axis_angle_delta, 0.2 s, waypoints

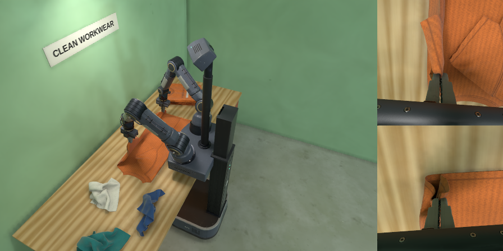R 473 -303 865, 10 0 -99, -99 -2 -10, 2. L 456 174 954, 11 0 -99, -99 1 -11, 2. Base. Camera -416 1068 2184, 31 -66 -68, -91 -42 -1

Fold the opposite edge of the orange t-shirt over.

right position: -1.1 0.0 -0.1; rotation: 0.02 -0.09 1.00 4.4; gripper: 0.0
left position: -3.2 0.0 -0.4; rotation: 0.03 -0.45 -0.89 1.1; gripper: 0.0
